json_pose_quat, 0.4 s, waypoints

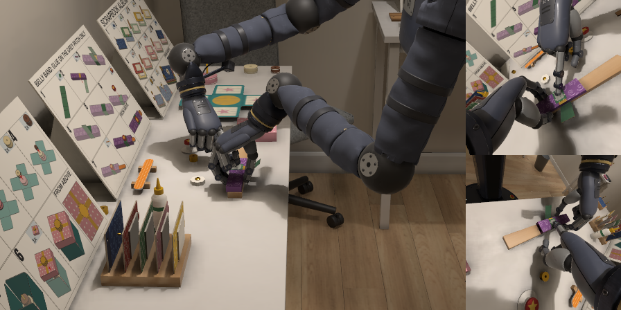R 532 -129 19, 7 -12 -99, -50 85 -14, 2, tips 33 78 95, 30 150 88, 5 40 64, -10 37 59, -22 38 54. L 463 0 27, 0 3 -100, -100 1 0, 28, tips 16 -24 125, 24 -67 125, 7 -67 125, -10 -43 56, -22 -42 50. Camera 341 1471 740, 8 -91 -41, -100 -7 -3
{"right": {"position": [0.532, -0.129, 0.019], "rotation": [0.019, -0.262, 0.963, -0.068], "gripper": 0.002, "thumb": [0.033, 0.078, 0.095], "index": [0.030, 0.150, 0.088], "middle": [0.005, 0.040, 0.064], "ring": [-0.010, 0.037, 0.059], "little": [-0.022, 0.038, 0.054]}, "left": {"position": [0.463, 0.000, 0.027], "rotation": [0.009, -0.704, 0.710, 0.009], "gripper": 0.028, "thumb": [0.016, -0.024, 0.125], "index": [0.024, -0.067, 0.125], "middle": [0.007, -0.067, 0.125], "ring": [-0.010, -0.043, 0.056], "little": [-0.022, -0.042, 0.050]}}

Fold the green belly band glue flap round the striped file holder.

{"right": {"position": [0.533, -0.128, 0.020], "rotation": [0.019, -0.266, 0.961, -0.066], "gripper": 0.000, "index": [0.027, 0.143, 0.097], "middle": [0.005, 0.041, 0.064], "little": [-0.022, 0.038, 0.055]}, "left": {"position": [0.463, 0.001, 0.027], "rotation": [0.008, -0.704, 0.710, 0.011], "gripper": 0.038, "thumb": [0.016, -0.018, 0.125], "index": [0.024, -0.072, 0.125], "middle": [0.007, -0.073, 0.125], "ring": [-0.010, -0.043, 0.055], "little": [-0.021, -0.041, 0.051]}}
